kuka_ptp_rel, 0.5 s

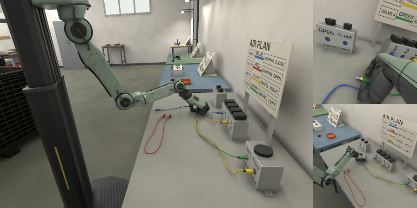R joints -5 18 83 -12 -62 49, 737 50 798, 19 28 -94, 81 -59 -1, 13, tips 23 33 128, 23 79 131, 8 52 89, -13 49 79. Torso joints 638. Base. Camera 199 -975 1343, 21 90 -38, 97 -25 -5

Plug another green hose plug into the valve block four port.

PTP_REL {A1 0.18, A2 -0.11, A3 0.28, A4 0.15, A5 -0.14, A6 -0.23}
GRIP(3.7)
SET_thumb({thumb_x 1.7, thumb_y 5.9, thumb_z -0.2})
SET_index({index_x 0.4, index_y -9.5, index_z 0.2})
